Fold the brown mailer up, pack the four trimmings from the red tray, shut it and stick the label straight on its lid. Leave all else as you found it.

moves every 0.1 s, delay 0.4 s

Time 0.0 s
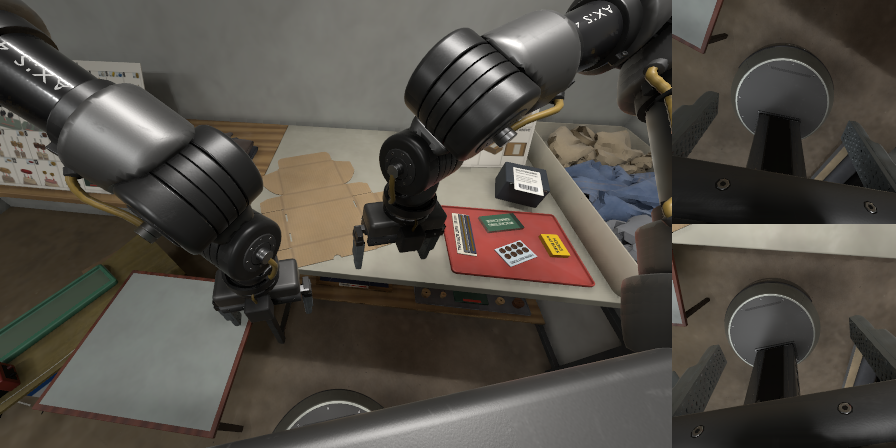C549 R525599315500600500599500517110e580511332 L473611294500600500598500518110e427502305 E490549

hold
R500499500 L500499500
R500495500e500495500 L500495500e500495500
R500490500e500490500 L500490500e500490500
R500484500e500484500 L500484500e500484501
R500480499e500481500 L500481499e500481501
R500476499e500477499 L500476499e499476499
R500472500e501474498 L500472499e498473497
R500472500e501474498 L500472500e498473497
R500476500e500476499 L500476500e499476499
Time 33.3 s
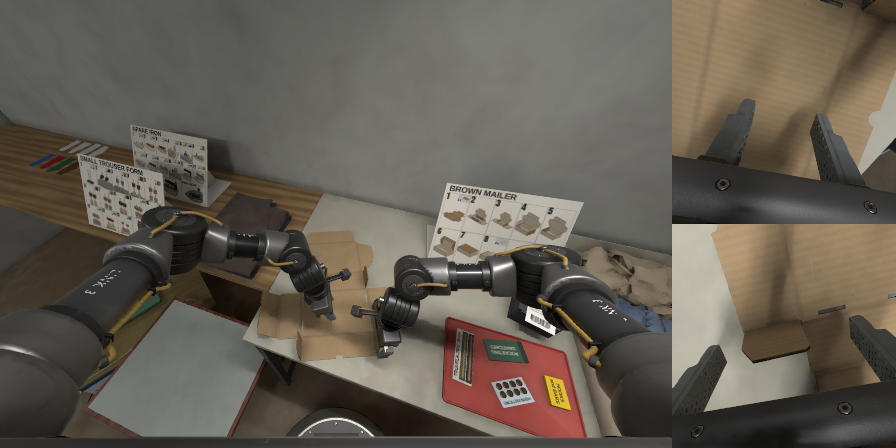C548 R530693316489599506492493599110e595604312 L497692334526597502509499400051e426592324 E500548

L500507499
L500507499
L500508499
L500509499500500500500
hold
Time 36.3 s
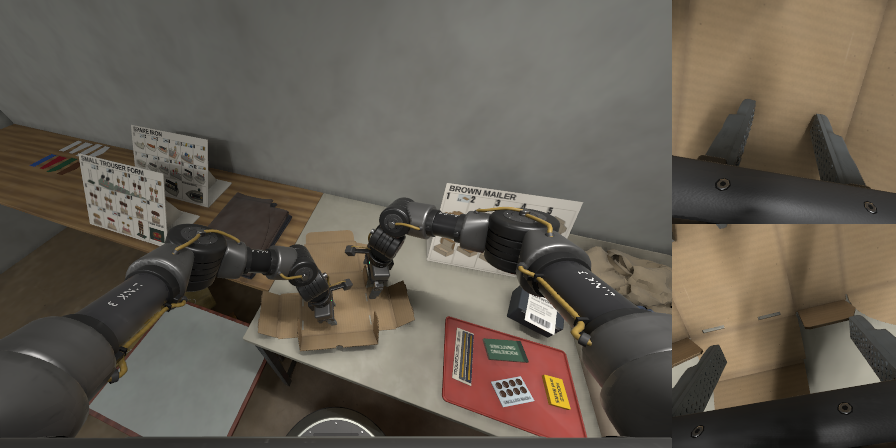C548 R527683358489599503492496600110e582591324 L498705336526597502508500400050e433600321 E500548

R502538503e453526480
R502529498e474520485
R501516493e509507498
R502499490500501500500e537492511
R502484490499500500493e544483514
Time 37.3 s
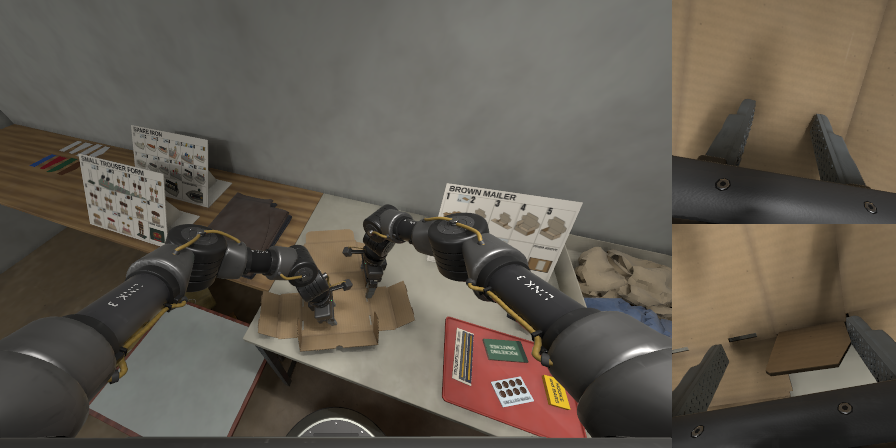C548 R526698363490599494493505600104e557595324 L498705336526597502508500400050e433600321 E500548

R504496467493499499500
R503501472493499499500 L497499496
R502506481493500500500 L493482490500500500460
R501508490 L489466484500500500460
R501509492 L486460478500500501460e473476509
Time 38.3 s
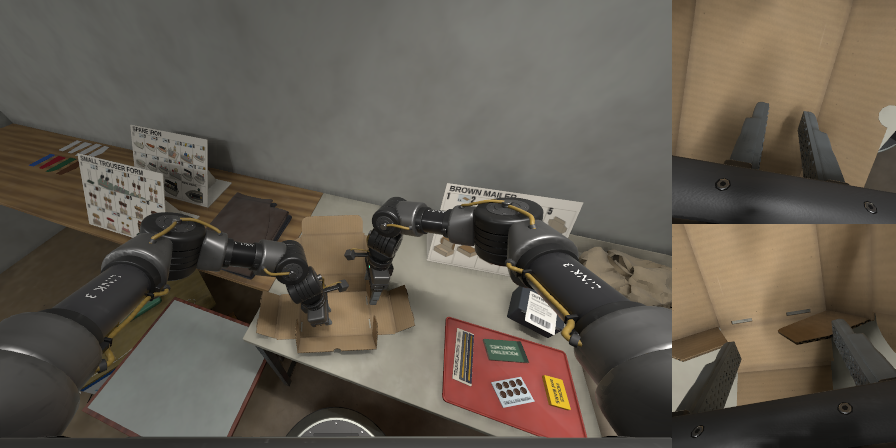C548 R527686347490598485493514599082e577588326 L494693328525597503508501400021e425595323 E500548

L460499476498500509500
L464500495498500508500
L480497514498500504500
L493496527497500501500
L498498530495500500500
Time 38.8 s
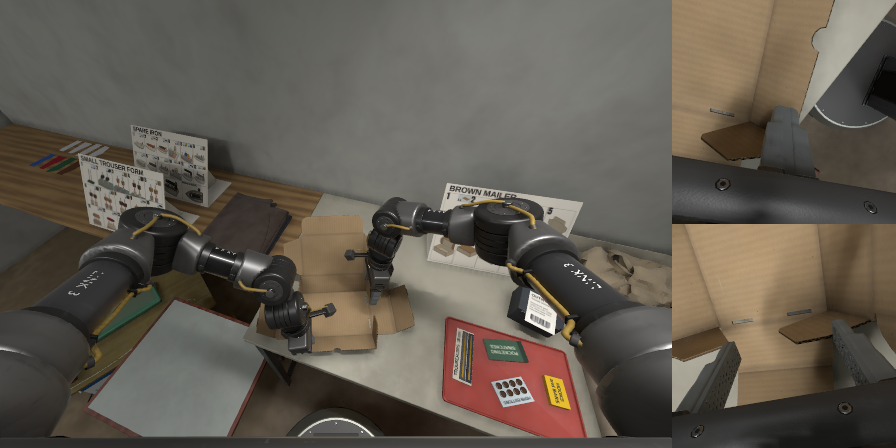C548 R527686347490598485493514599082e576588326 L481687309516599502508501400000e417591323 E500548

L499502531495500500500
L498505530495500500500
R502511492499500499500 L498508529495500500500e506496503
R503513487502500500500 L498510528495500499500e509498503
R503516485507500500500 L499509522
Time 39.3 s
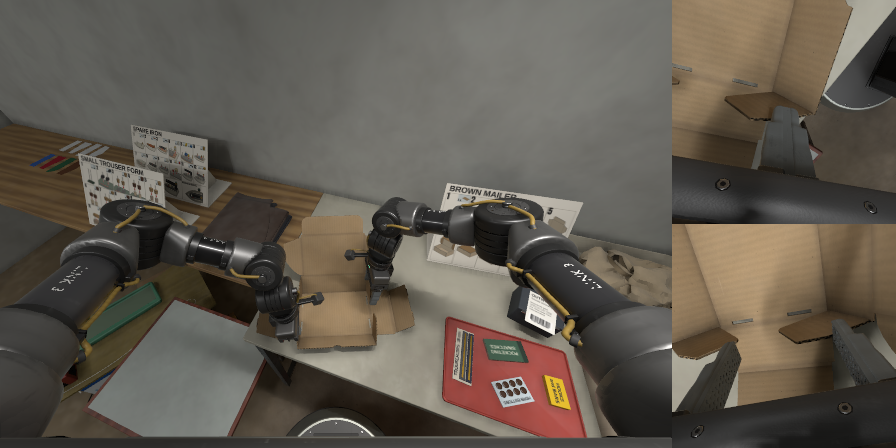C548 R527686347490598485493514599082e576588326 L473686317511599496508496400000e412587324 E500548

R503519487510500501500 L500505511498500500500
R502518490508500500500
R502515493502500500500 L500502502
hold
hold
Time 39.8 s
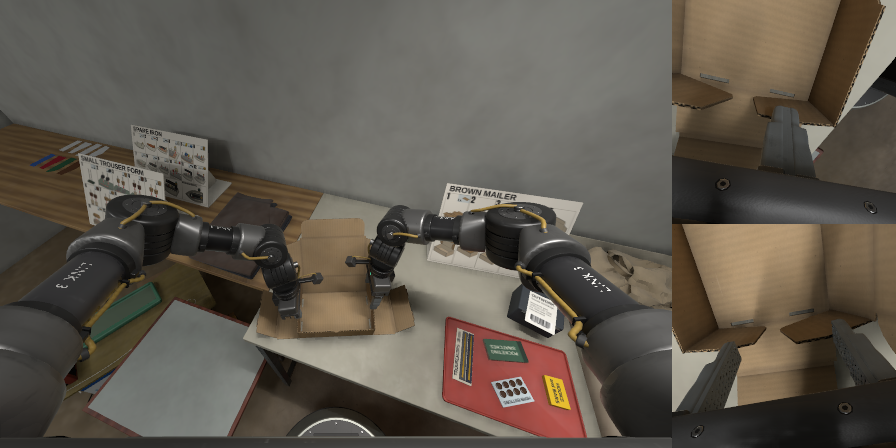C548 R527687344490599496493503600082e582589325 L472689329512599489508488401000e415586325 E500548

hold
hold
R502512493496500499483
R502512490
R502511491
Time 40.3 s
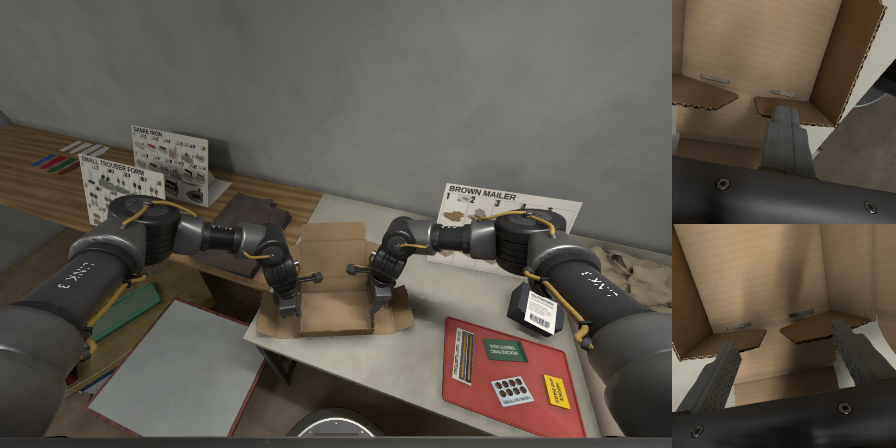C548 R527689343489599504493495600081e586591323 L472690329511599488508487401000e416586325 E500548

R502510494
R502507497497500500500
hold
hold
hold
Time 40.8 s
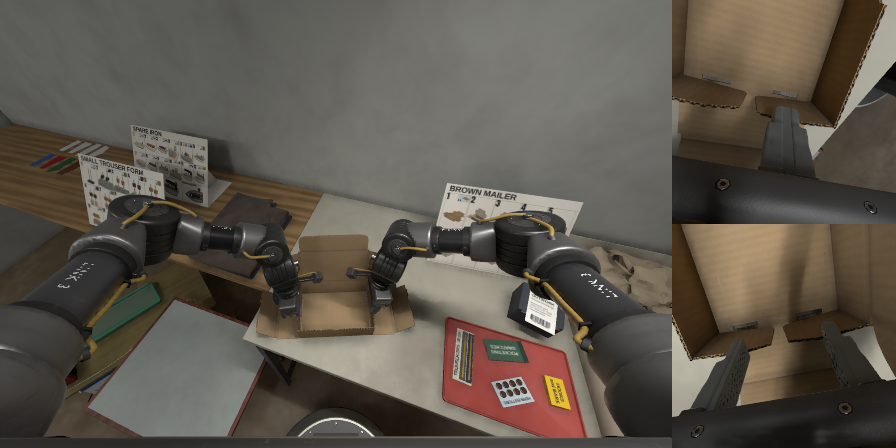C548 R528690340489599503493497600064e587592322 L472690329511599488508487401000e415586325 E500548

hold
hold
L493487499505487497514
L483475499508474494510
L472478501503465494500
L467493505495463495500
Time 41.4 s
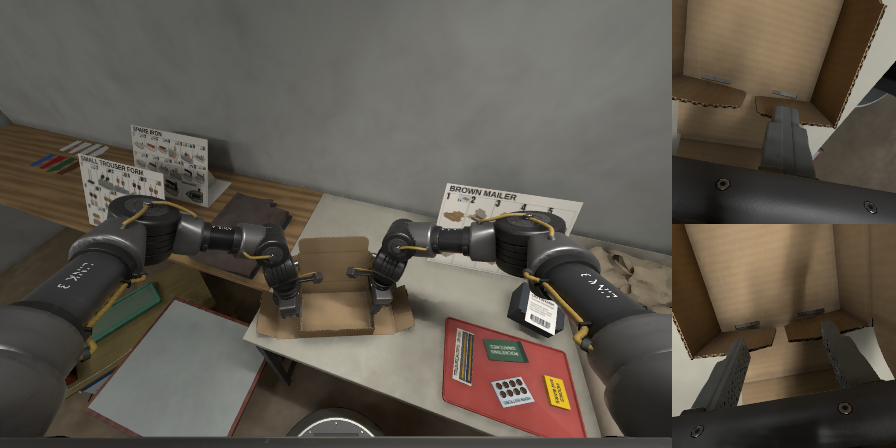C548 R528690340489599501493498600064e586592322 L472690329511599488508488401000e415586325 E500548

L465502507491462495500e460503479
L465503508490462495500e462501478
L465503508490462495500e464501477
L464503508490463495500
L464503508490462495500
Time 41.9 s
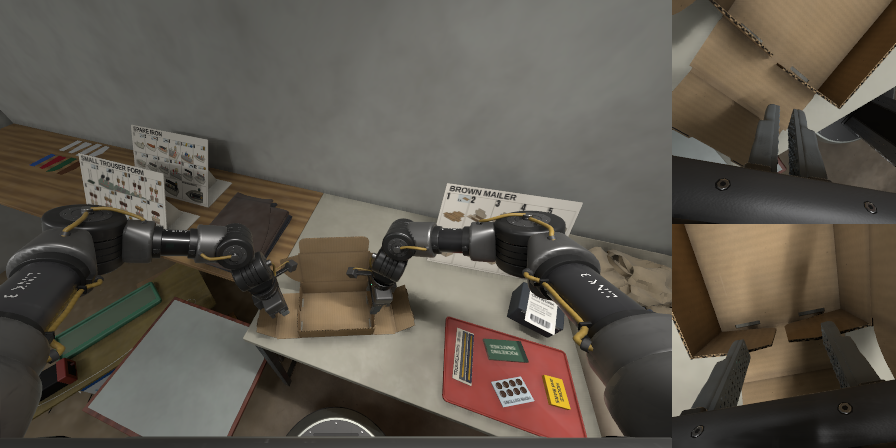C548 R528690340489599501493498600064e587592323 L461683330521598499553487416010e397585319 E500548

L465504508490463496500
L468511507490465496500
L473520507492471496500
L482537504495482498500e500519489
L494548503e514525498
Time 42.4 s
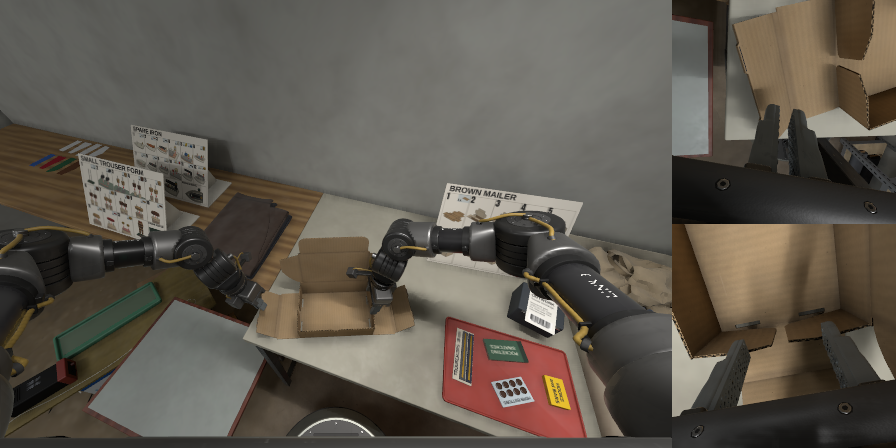C548 R528690340489599501493498600064e587592322 L443684333530595499591471470010e379586307 E500548

L514538501500499500500e521523505
L531520502e523517509
L537507503e521511510
L533503502501500500505e519508510
L524497500e512503508
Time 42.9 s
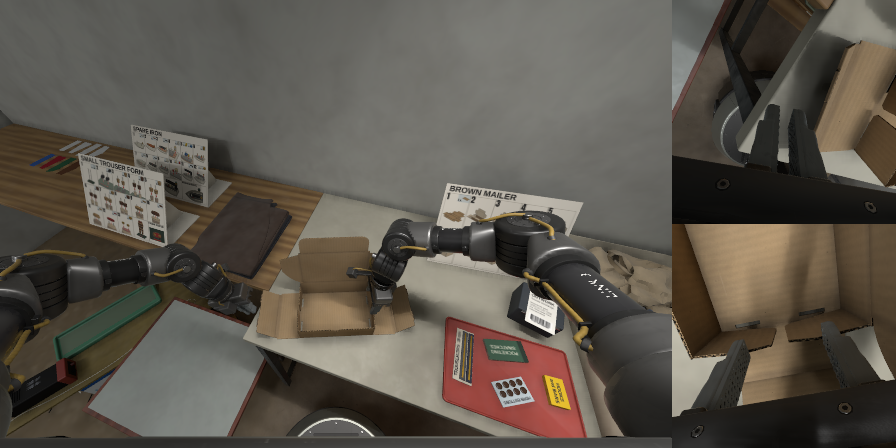C548 R528690340489599501493498600064e587592322 L434700335534594501594466505010e376594300 E500548

L516490500500501501521e504497506
L509484501
L508480501500501500535
R500505499 L509479501500500499500
L514480501500500498540
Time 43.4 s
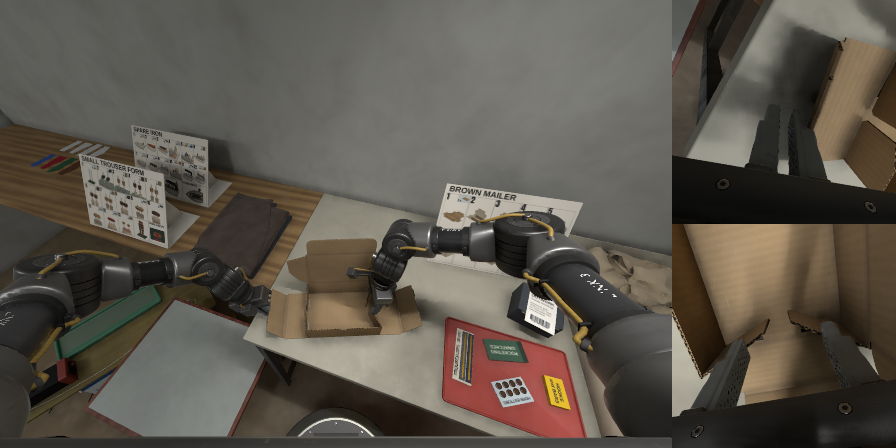C548 R528690340489599501493498600065e586592323 L447701336535594502594465505010e384599304 E500548

L519482502500500498537
L524485502500500497530
L529489502500500496500
L532494502500500496505
L534499502500500496500e519505509
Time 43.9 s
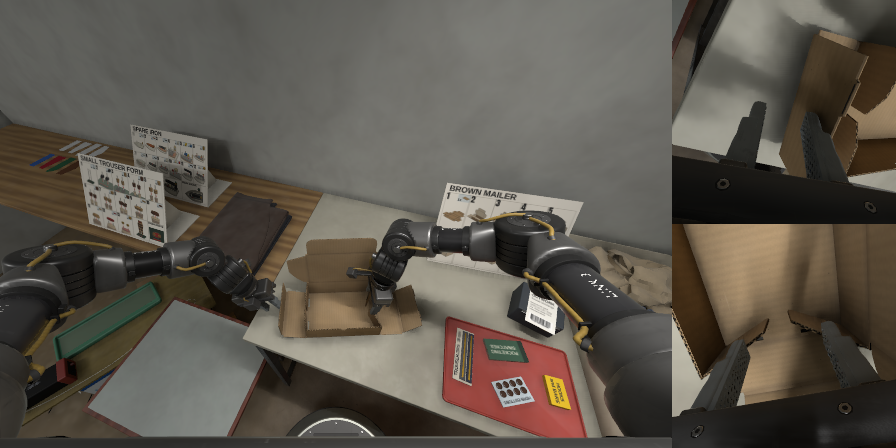C548 R528690340489599501493498600065e587592322 L453691336536593502593464505040e383595306 E500548

L534503503501500497495
L526508506504500500500
L519513508508500504490
L509517510512499509500
L505518511515498512490
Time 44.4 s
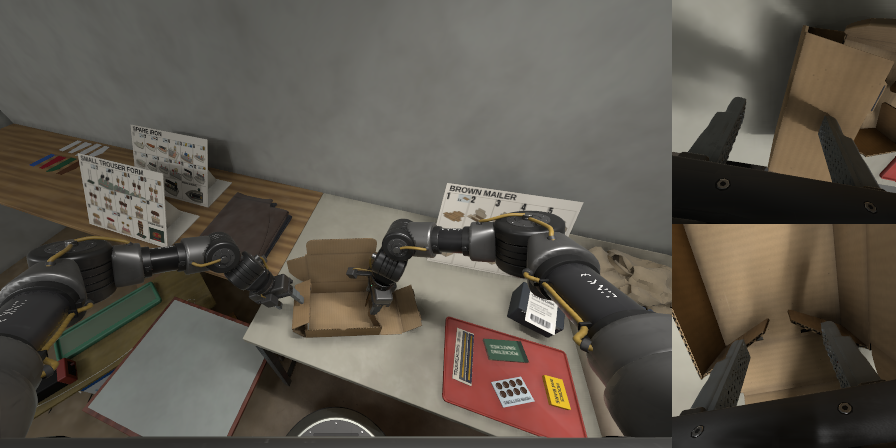C548 R528690340489599501493498600065e586592322 L467687337541591502591459505066e389596309 E500548

L503517512517497514500
L497523513519496516487
L495528514519494518500e527519500
L490533514519493520480e531522499
R500504507499500500500 L500504506497501499500e498499500
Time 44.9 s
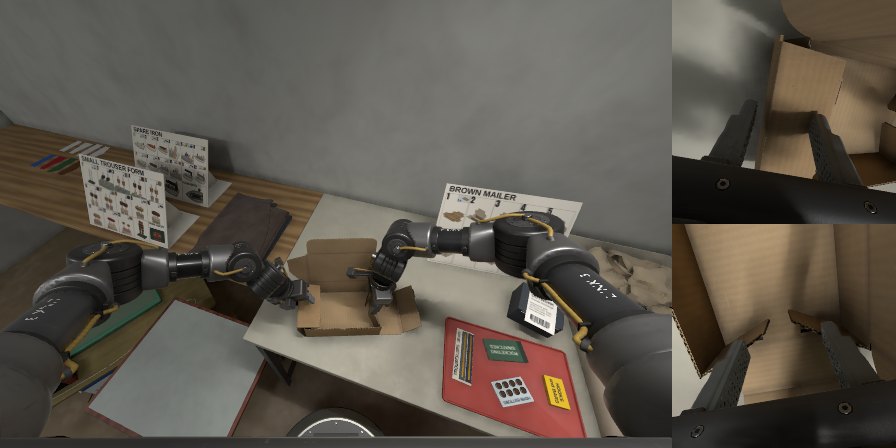C548 R528690341489599502493498600064e586592323 L475692341532593519595468499048e398601313 E500548

hold
L500507504492503497503
L499509499499500504500
hold
R500502500 L499506499
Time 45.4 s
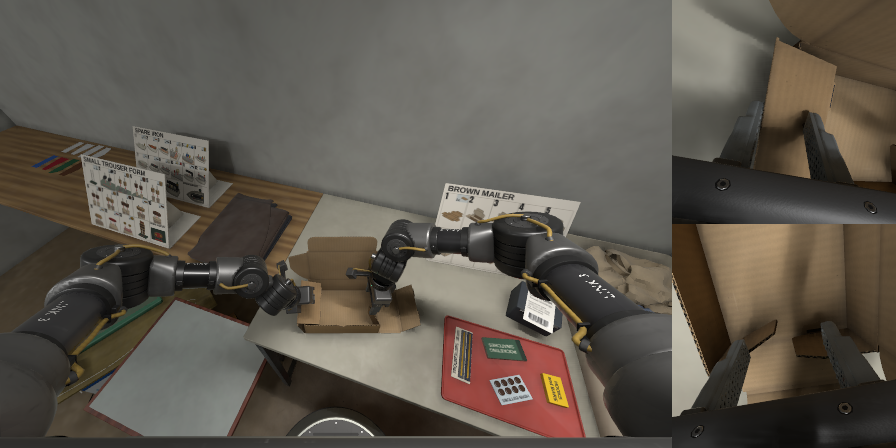C548 R527690341489599501493498600064e585593324 L475690344526590535596474497028e400603313 E500548

L497504501
L497503501
R499502500 L497501500
hold
L499501499
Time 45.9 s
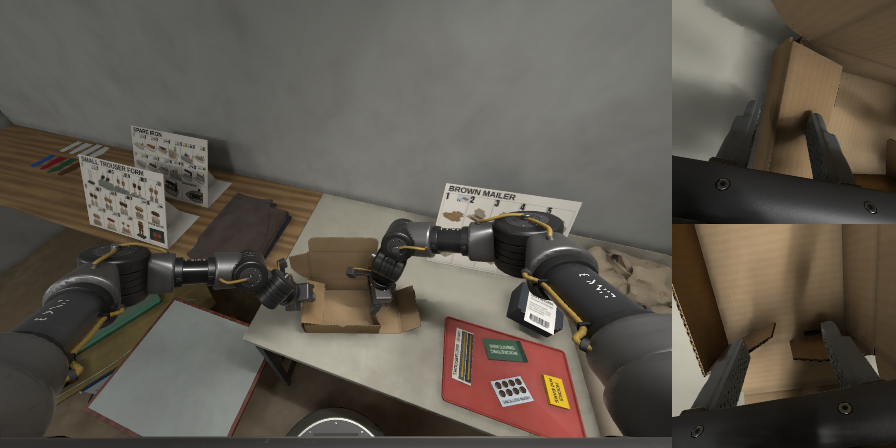C548 R527690340489599501493498600065e585592323 L476691343525591533597475497041e400602312 E500548

hold
R501500500500500500505 L500502500
R501496500
R506494500500502500521
R516496500499506500500
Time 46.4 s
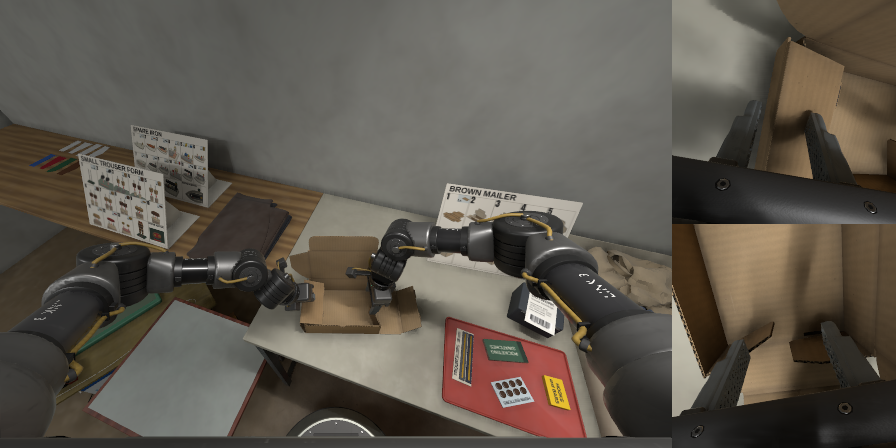C548 R527690340489599501493499600065e586592322 L476690343524591533597475497041e400602312 E500548

R520499500499507500500
R513502501499505500500
R504504500
R500505500
R499506500
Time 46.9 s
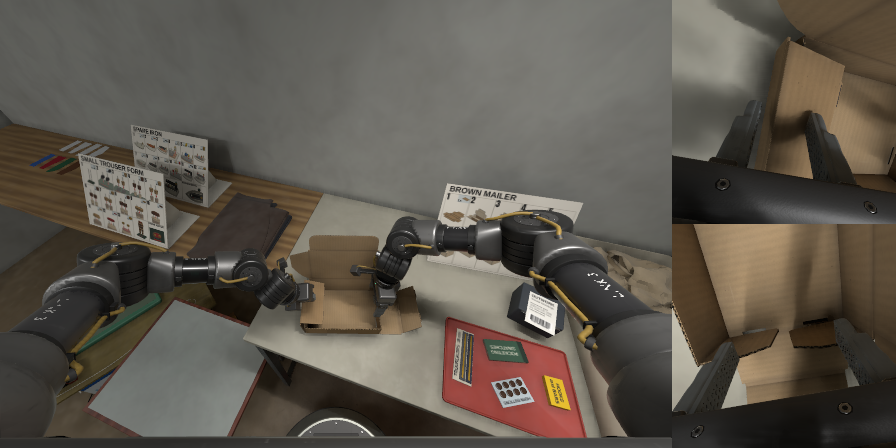C548 R532688340490599500498499600086e589591322 L476690343524591533597475497041e401602312 E500548

R499508500
R500509500
R501508498
hold
hold
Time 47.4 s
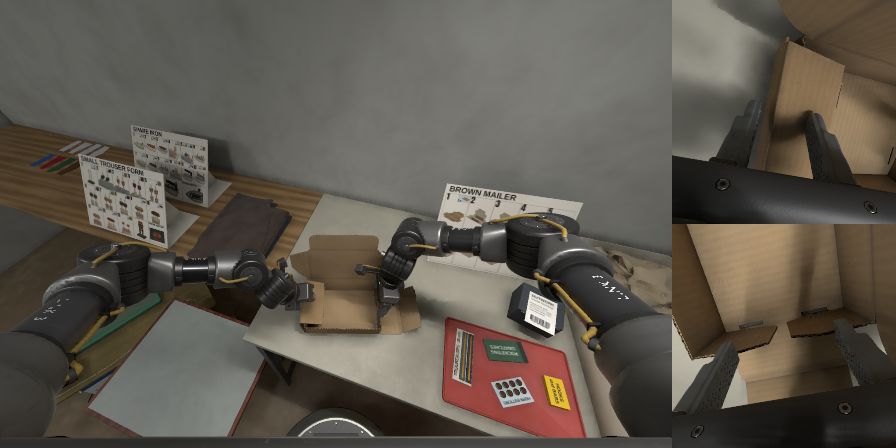C548 R533690341489599500501500600085e591592321 L476690343524591533597475497041e401602312 E500548

R501509499501500500497
R501510500 L500502500500501500505
L500498500500503502500
L501494501499506502500
L506495502494506497500
L509500501488505491503
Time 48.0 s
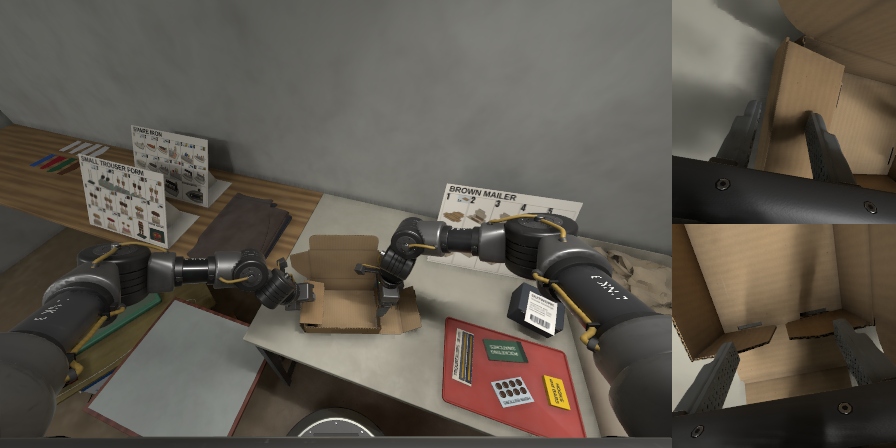C548 R533690341489599500501500600084e591592321 L476690343524591533597475497041e401602312 E500548

L510504500486503489500
L509507500488502492500
L508512503495500499500
L505515506502499505500
L503512505
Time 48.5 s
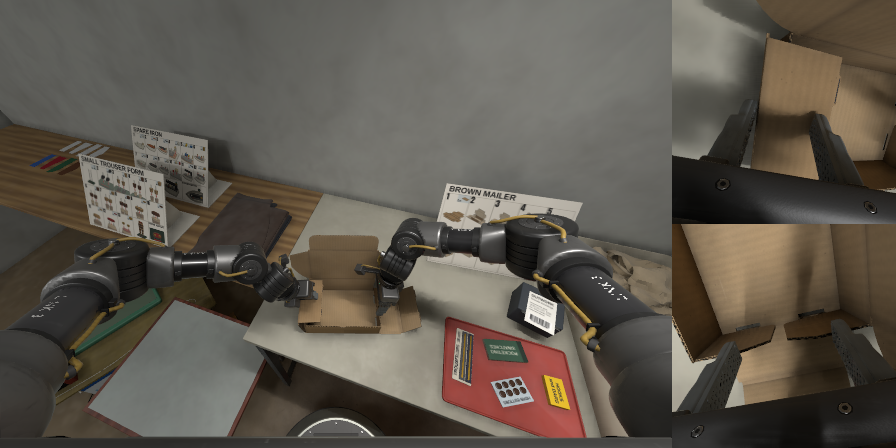C548 R533690341489599501501499600080e591592321 L478689343530592525595471492049e400600313 E500548

L501505504502500502505
L500502502
hold
L500501501500500501497
L500501501e501497502
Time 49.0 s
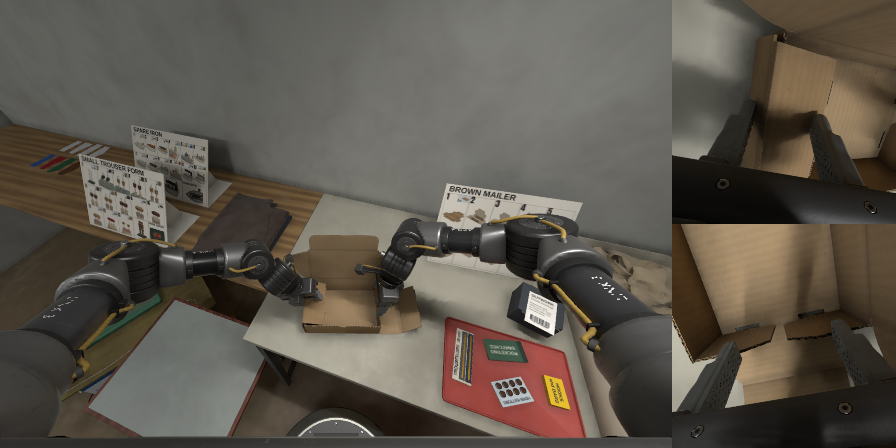C548 R533690342489599501501499600080e591592321 L481693344532593518595468493049e405602314 E500548

Le501497502
hold
hold
L501504503504499504494
L500508506508497509490
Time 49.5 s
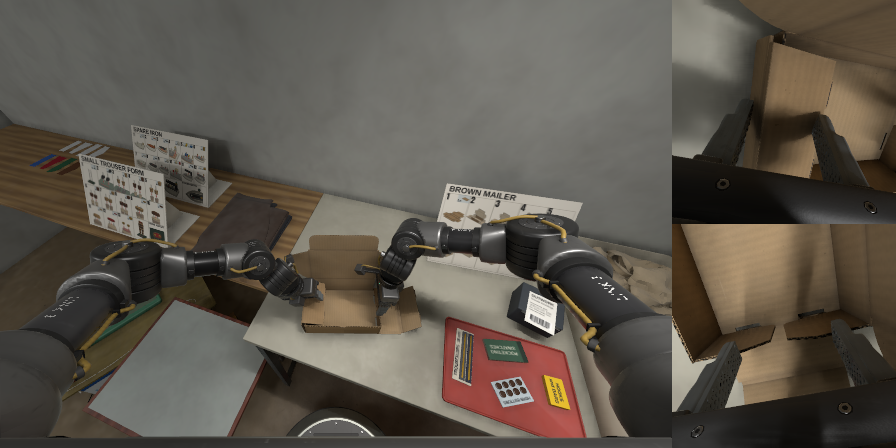C548 R533690342489599501501499600080e591592321 L481694344532593518595469493052e405602314 E500548

L500510507511497511500
L499511508512497511493
L498512508514496510500
L497511507516495509490e514511497
L494510504518495510490e515512496
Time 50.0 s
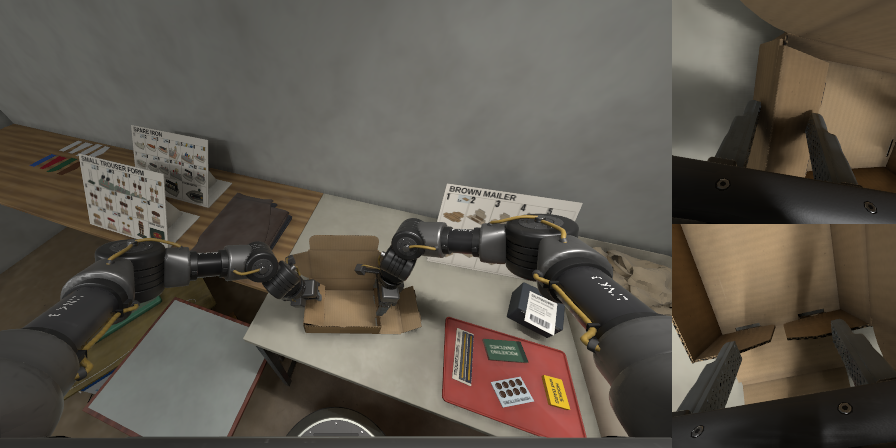C548 R533690342489599501501499600080e591592321 L481695345526594524596475493042e408603315 E500548

L494509502518494511490e517513495
L492508501512495508490
L494506501505498504490
L494507501501500501491
L496508501
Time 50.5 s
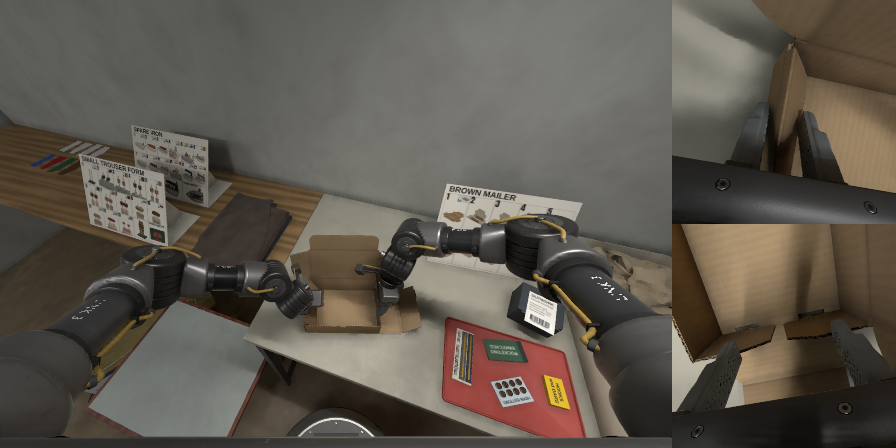C548 R533690342489599501501499600080e591592322 L480699348508587548600493496027e415607314 E500548

L496512501499499501495
L497516501
L498518501
L498517501
L499517501
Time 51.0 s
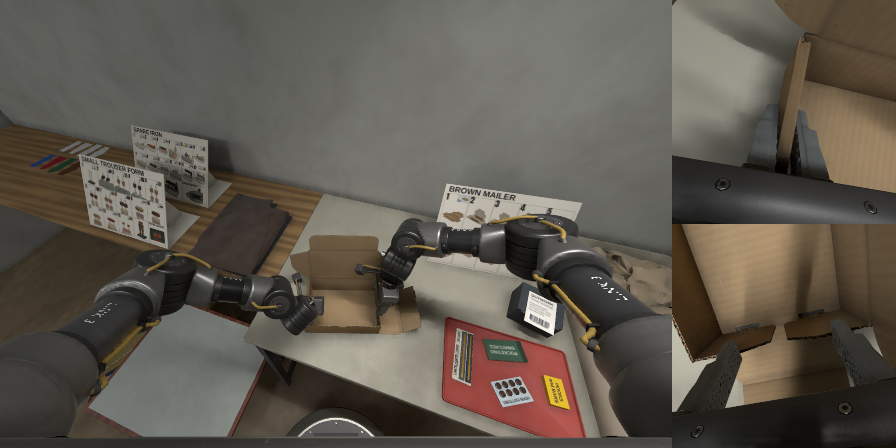C548 R533690342489599501501499600080e591592321 L477701348500581558600500500012e417609313 E500548

L499517501500500501500
hold
hold
R507491496497509504460 L499510502
R514476494496520507460 L499507502
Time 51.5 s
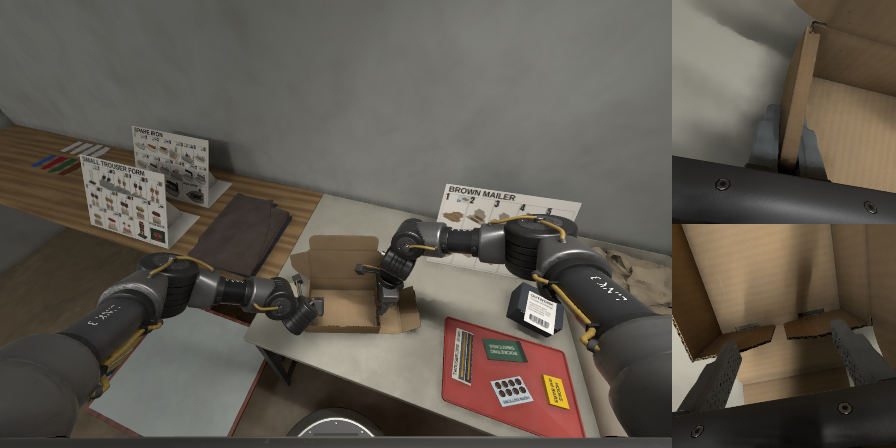C548 R533690342489599501501499600080e591593322 L477704348500582557600500500010e418611313 E500548

R522476497494529507460 L499506502
R525489498492532506460
R528499500491534505460e530501484
R530502501491534504471
R531503502490534504500
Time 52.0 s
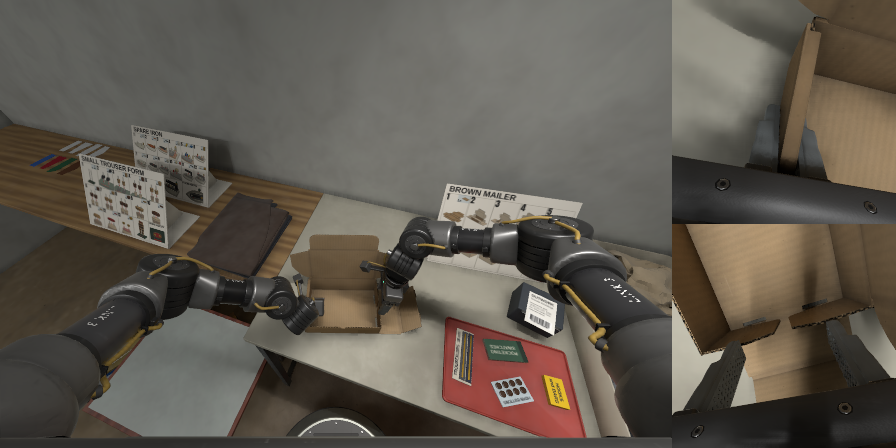C548 R536686340485599500514502599066e598591319 L477704347500583556600501500010e418611312 E500548

R532504501490534504500
R532504501491534504500
R531504501491534503500
R530504502491534503500
R529506502491533504500
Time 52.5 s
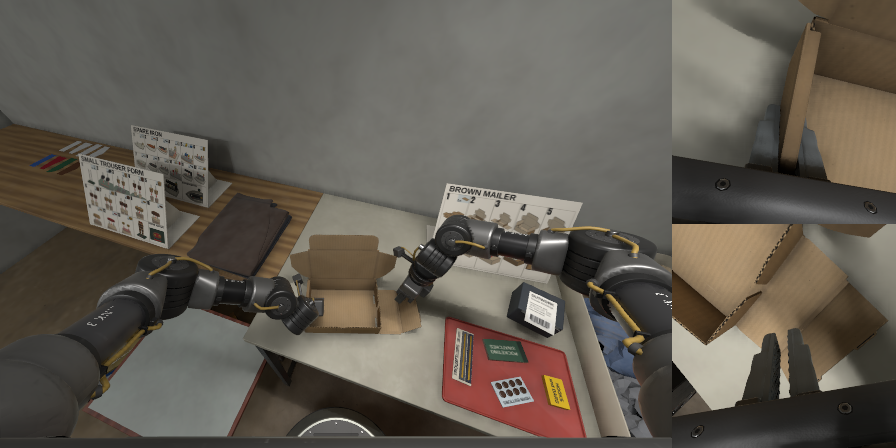C548 R550683339476597498565518574009e614592311 L477704347500583556600501500010e418611312 E500548

R526514503492529504500e514504484
R522524502493523503500
R514537502496513501500
R504545501499505500500
R485536501
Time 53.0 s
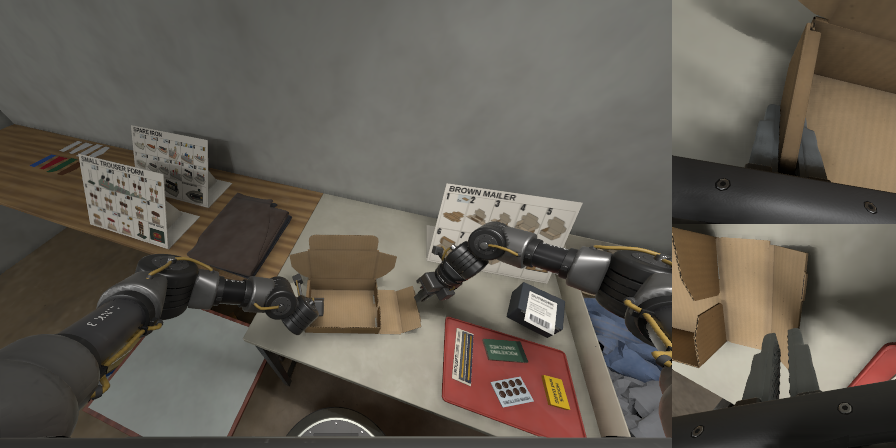C548 R565685340469595499593531522009e625594300 L477704347500583556600501500010e418611312 E500548

R468519501
R462507502
R467504501500500500506
R474500500
R485490502500500499521 L499506502
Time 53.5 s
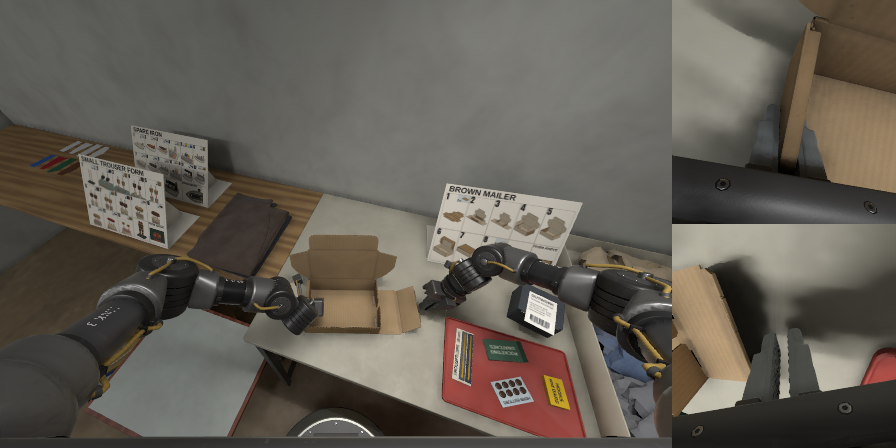C548 R570702340466594500594534499009e622602297 L477704347500583556600501500010e417611312 E500548

R492480503
R491478502500500501518e505488505
R489479501
R484480501500499502512
R479482501500499503500
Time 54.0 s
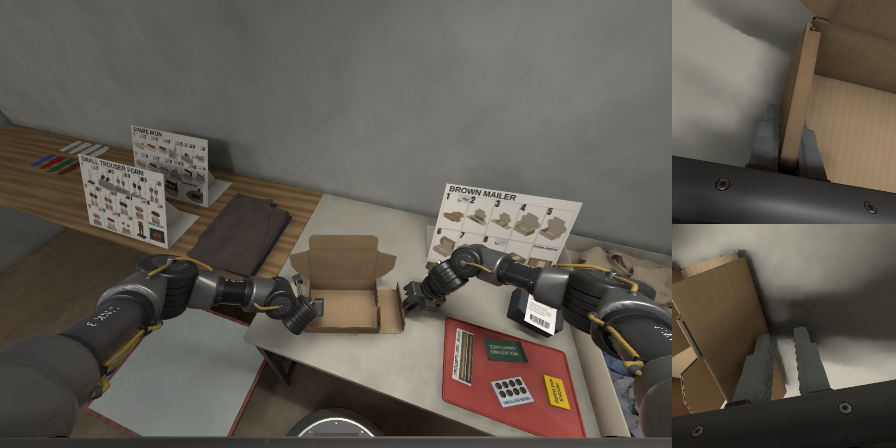C548 R557701340466594500594534499026e616605300 L477704347499583556600501500010e418611311 E500548

R476485501500500503508 L500506502
R471490501500500504500
R468494502500500504504
R466499502500500504500
R466503503501500503495
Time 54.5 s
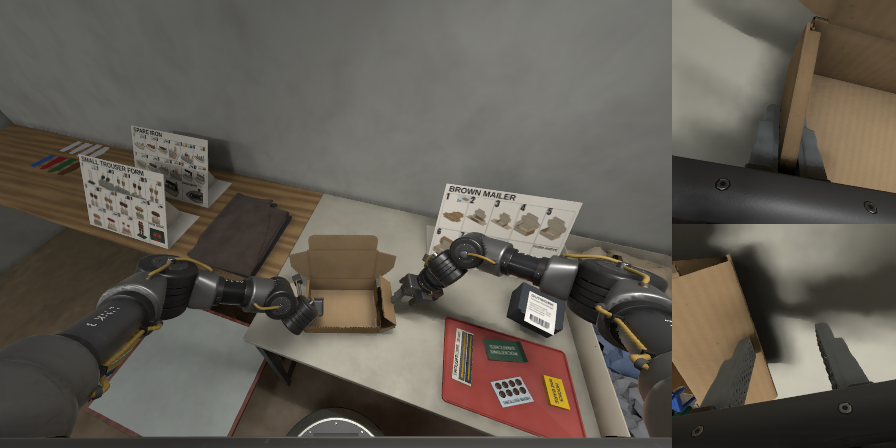C548 R551691340464593500593536499054e617601303 L477704347499583556600501500010e418611312 E500548

R474508505504500500500
R482513508508500496491
R489517510512501492500
R494518511515501489489e488509500
R498518512518502487500e488510499
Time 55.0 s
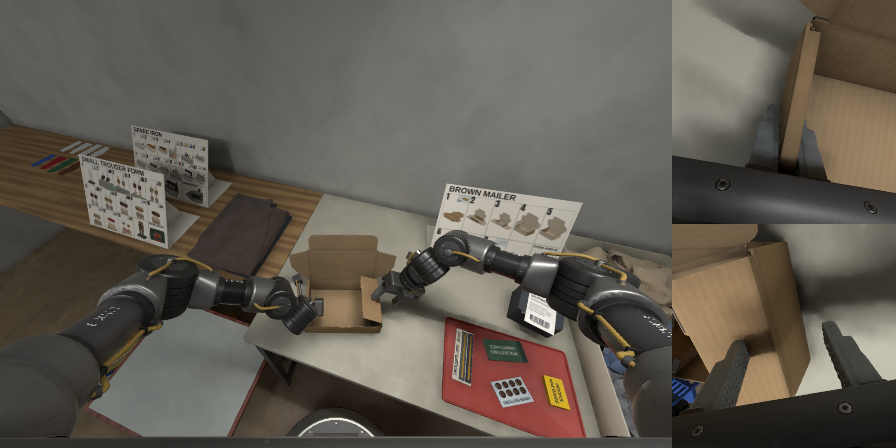C548 R535688340459591501591541499065e610604305 L477704347499583556600501500010e418611312 E500548

R500517513520504486489e488512497
R501515510520505485500
R501512509520506486490
R504510505520506487490
R505509502519507488490 L501506502
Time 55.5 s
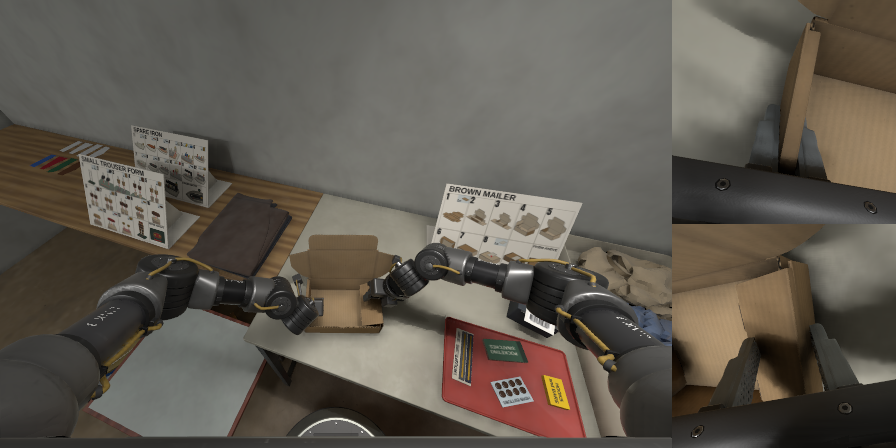C548 R530695345471594521596528505045e603609306 L477704347499583556600501500010e418611312 E500548

R507508500512505492490 L500506502e505498503
R506506500504502497490
R505507500500500500490 L501506502
R503508501
R502512501499500499495
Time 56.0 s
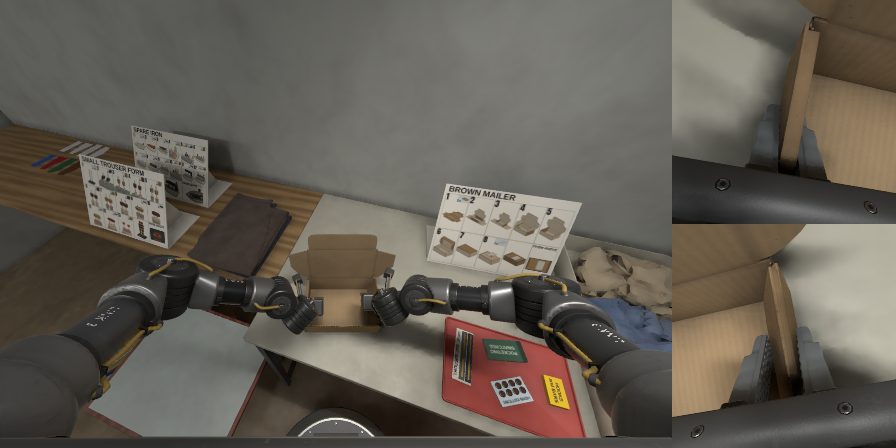C548 R532700348498584554600502500021e597615304 L477704348499583556600501501010e418611312 E500548

R502516501e493502502
R501519501
R500518501
R500518501
R500519501
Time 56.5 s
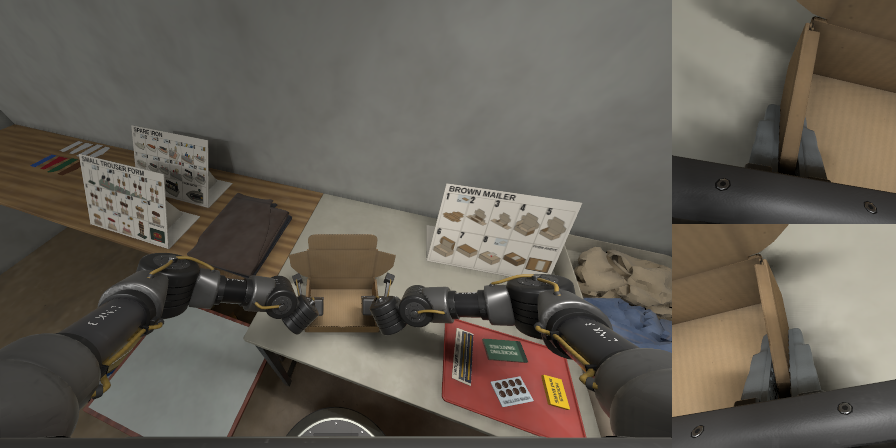C548 R533701348501581558600500499010e597615305 L477704348499583556600501500010e418611313 E500548

L500506502
hold
hold
R500502503500500500500 L500502503500500500500
hold
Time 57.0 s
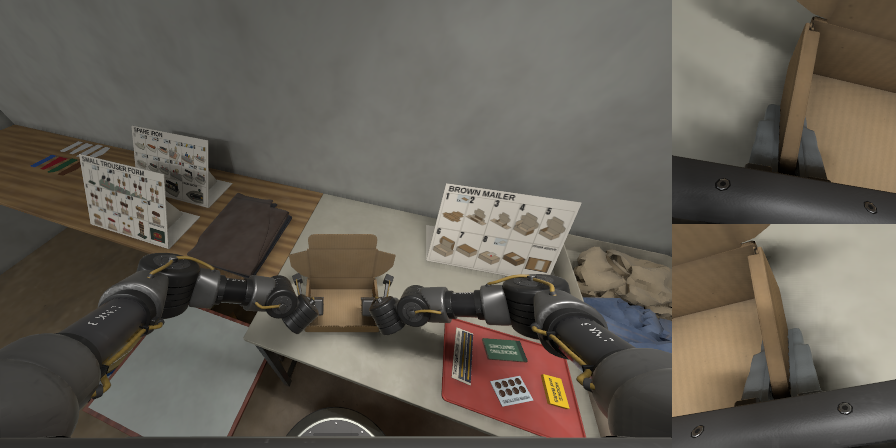C548 R533704348501582557600500499010e595616305 L477704348499583556600501501010e418611313 E500548

hold
hold
hold
R500500500500500500500 L500500500500500500500
hold
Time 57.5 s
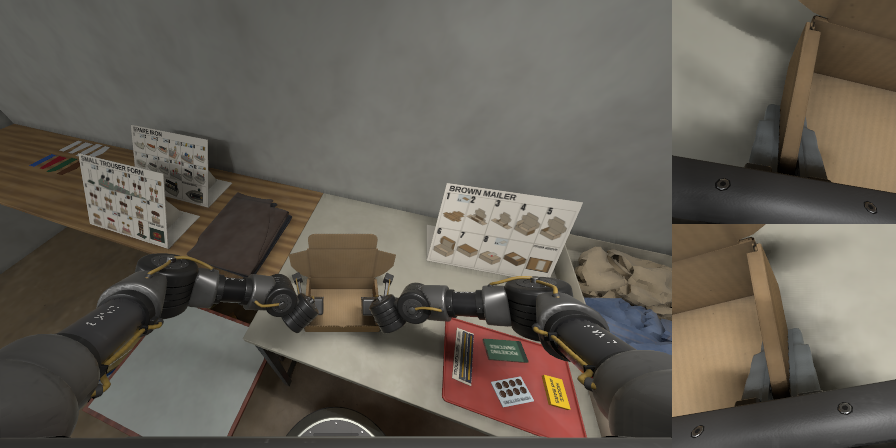C548 R533704347500584554600500500009e596616303 L477704347499584554600501500010e418611312 E500548

hold
hold
hold
R500500500500500500526 L500500500500500500526
hold
